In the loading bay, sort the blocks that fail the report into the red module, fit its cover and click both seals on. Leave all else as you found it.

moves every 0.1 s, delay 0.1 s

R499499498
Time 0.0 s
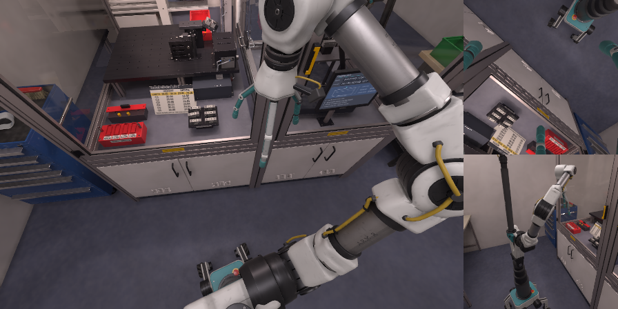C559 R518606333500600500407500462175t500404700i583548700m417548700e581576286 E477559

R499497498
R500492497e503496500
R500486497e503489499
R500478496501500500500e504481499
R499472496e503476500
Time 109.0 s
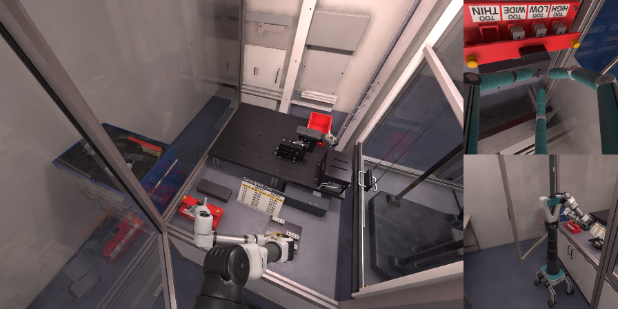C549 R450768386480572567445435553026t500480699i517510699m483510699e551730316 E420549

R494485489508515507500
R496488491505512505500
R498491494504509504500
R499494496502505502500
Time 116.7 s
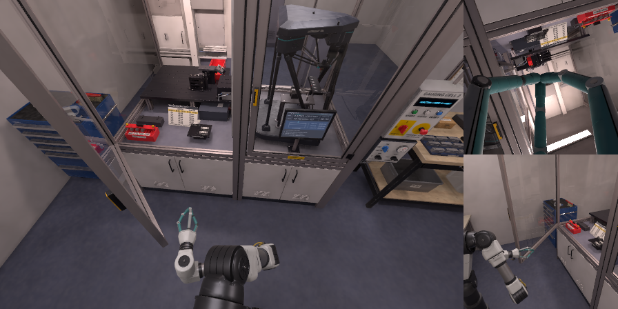C549 R439746368489522597430429508000t500493698i505502698m495502698e535743311 E420549

R479476449528501483500t500503499i494497498m506497498e476519462
R476475445528502482500t500498501i502501501m498502501e472517466
R473474442529503481500i502501501e468516473
R470473440529504481500t500499501e467515469
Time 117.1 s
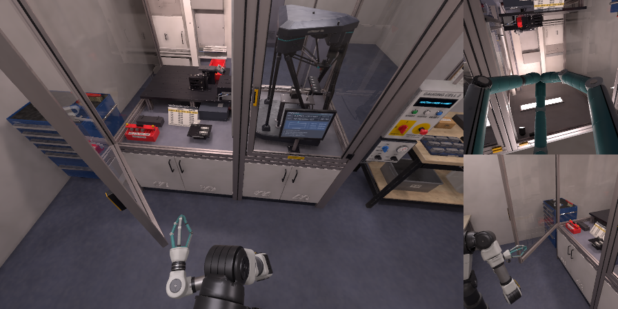C549 R433737353490493599418445488000t500493699i505503699m495503699e526749300 E420549

R467472439529506481500e464514467
R462472439528508481500
R455472441526510481500
R448474451521512482500
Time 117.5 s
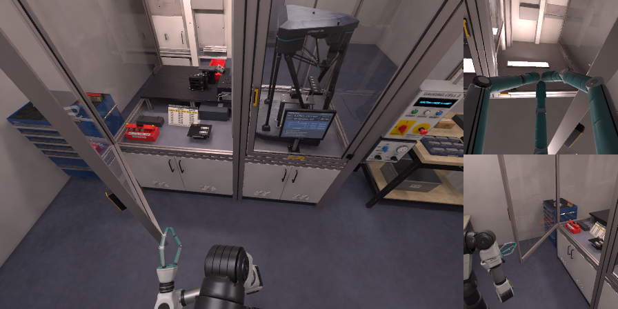C549 R423726334492464593407469480003t500492700i507504700m493504699e514754290 E420549

R443477464516514484500
R439481482507515488500
R438486500500514492500
R438491520492513496500
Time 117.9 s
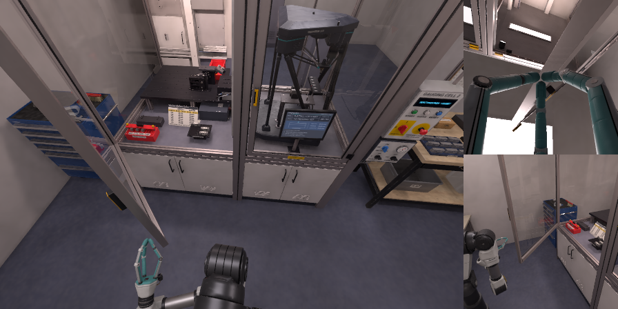C549 R405717320497448585401491491003t500492700i507504700m493504699e494757283 E420549

R442495534486511499500
R458498541485508501500
R477499540486505502500
R501500535
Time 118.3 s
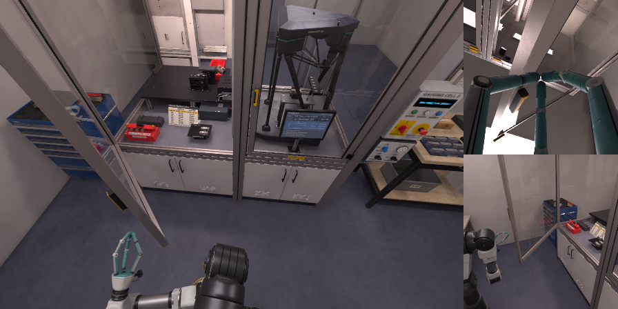C549 R387716329508457590400493506003t500492700i507504700m493504699e470753278 E420549

R519499530
R530499527497500500500
R536499527
R541498530498501501500
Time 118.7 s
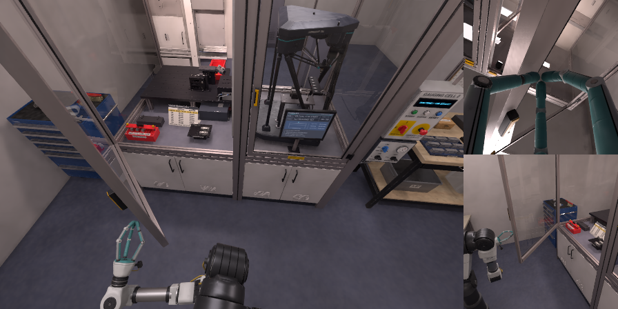C549 R390717341511465593401493508003t500492700i507504700m493504699e471754281 E420549

R547498537497501501500t500496501
R554497544496501501500
R558497549496502501500t500497501
R562497555496502501500t500497501
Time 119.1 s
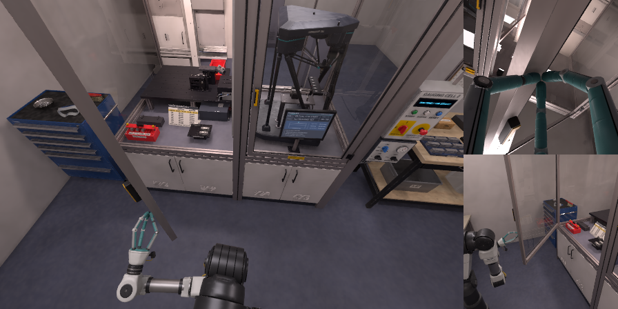C549 R404717352511468594401492509003t500493699i507504700m493505699e484756285 E420549

R563497559496502501500
R562497562496502501500t500497501
R561497564495502501500t500497501
R558497565495502501500
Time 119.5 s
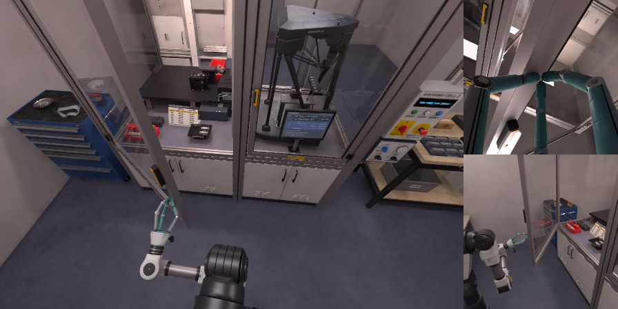C549 R424717371513473595401492511004t500492699i507504700m493505699e501756293 E420549

R555497565495502501500
R552497565496502501500
R550497566496502501500t500501500
R547497567496502501500e530486528
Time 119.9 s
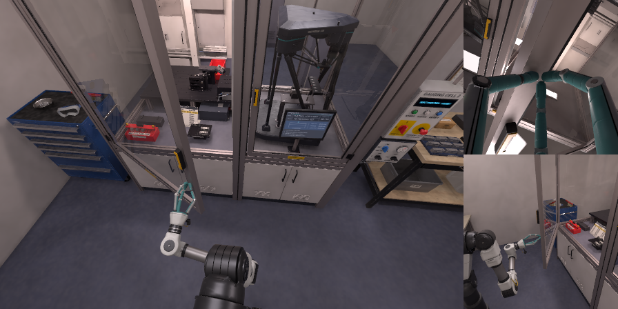C549 R442717393515479596401492514005t500490700i507504700m493505699e515753300 E420549

R545497568495502501500e527485529
R543497569495502501500e523484530
R542497571495502501500e519484531
R541497573495502501500
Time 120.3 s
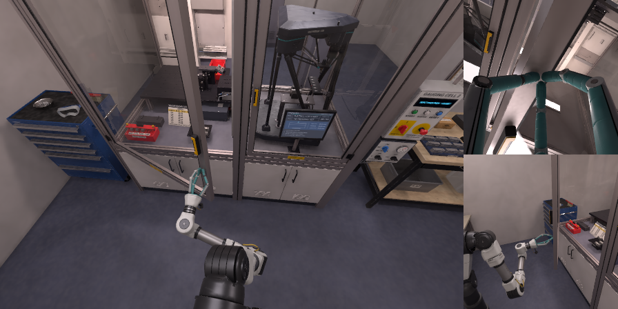C549 R458717418518484597402492517004t500492700i507504700m493505699e525747311 E420549

R540497576495501501500
R538497579495501501500
R536497582495501501500e504480542
R533497583495502501500t500499500e499478545
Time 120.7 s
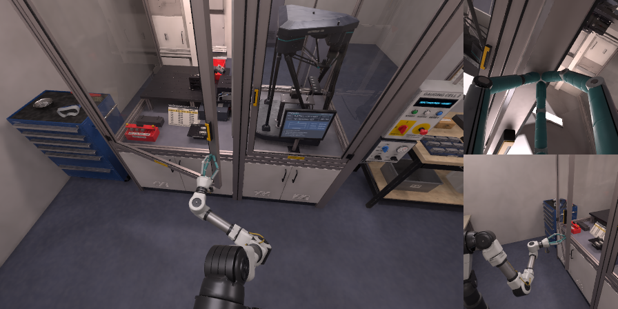C549 R470717440519488597402492519004t500492700i507504700m493505699e528743319 E420549

R531497584494502501500e495476548
R528497581494502501500e490475547
R525496578495501501500
R521496573495501501500
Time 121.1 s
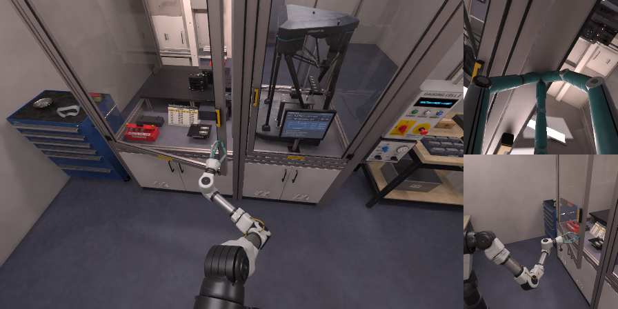C549 R480717468522494597403492521004t500492699i507504700m493505699e527736333 E420549

R517496569496501501500
R514496563496501501500
R512497558496501501500
R510497552
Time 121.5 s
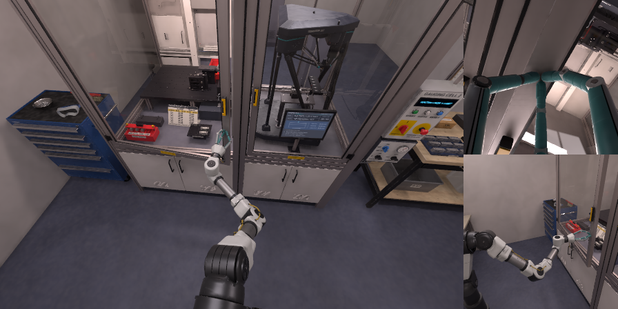C549 R487717491523499597403492523004t500491699i507504700m493505699e521728346 E420549

R508498547497501501500
R506497540497500500500
R504497533
R504497525498500500500
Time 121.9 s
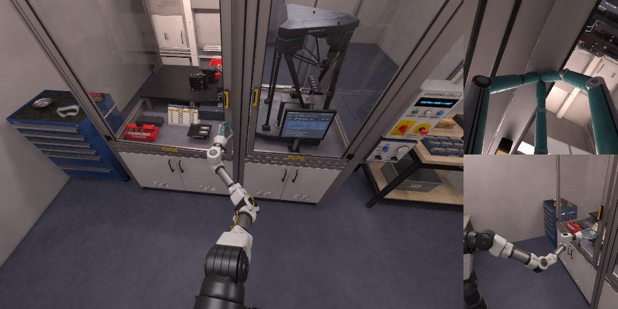C549 R490717507525502597403492525004t500491700i507504700m493505699e514720356 E420549

R503497519
R503497513
R502497508
hold
